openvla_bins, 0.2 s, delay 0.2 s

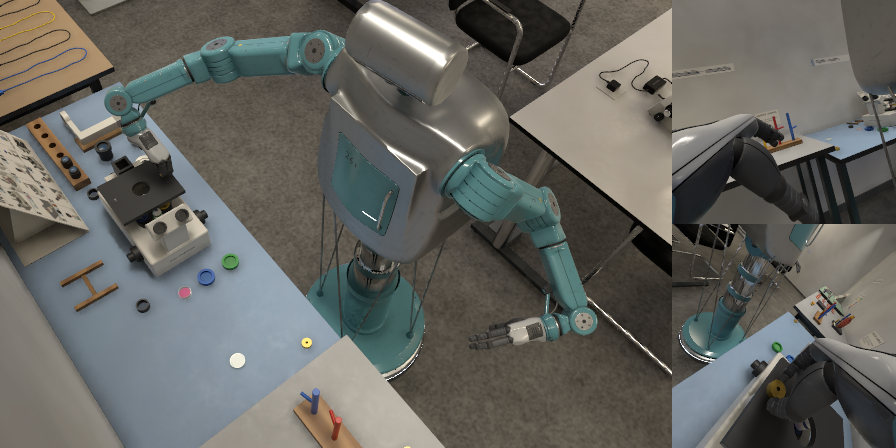R -471 -146 1602, -5 54 84, 69 63 -36, 14, tips 14 27 124, 15 68 126, 6 45 69. L 360 269 1428, -76 22 61, 60 -13 79, 96, tips 15 12 123, 21 -106 124, 4 -106 125. Base. Camera 1471, 6 -54 -84

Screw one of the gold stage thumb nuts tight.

128 128 128 128 128 128 24 120 133 128 134 124 128 128 128 128 128 128 128 128 128 128 255 128 128 128 128 128 128 128 128 128 128 128 128
